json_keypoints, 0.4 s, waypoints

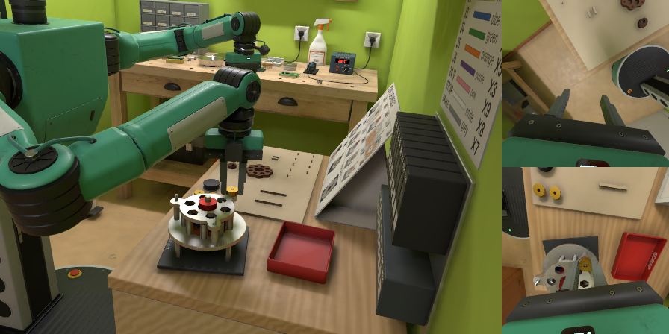R 590 -145 119, 1 0 -100, 97 25 1, 23. L 470 429 184, 0 0 -100, -70 -71 0, 60. Camera 766 -878 503, -17 90 -41, 98 21 6
{"right": {"points": [589.6, -144.8, 239.5, 569.3, -150.4, 119.4, 611.3, -139.7, 119.6]}, "left": {"points": [470.6, 429.1, 303.6, 441.9, 400.6, 183.6, 498.6, 457.6, 183.5]}}

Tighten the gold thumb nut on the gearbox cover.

{"right": {"points": [589.6, -145.1, 239.9, 571.3, -148.4, 119.8, 609.1, -141.7, 120.0]}, "left": {"points": [470.5, 429.1, 303.6, 441.8, 400.6, 183.7, 498.5, 457.7, 183.5]}}
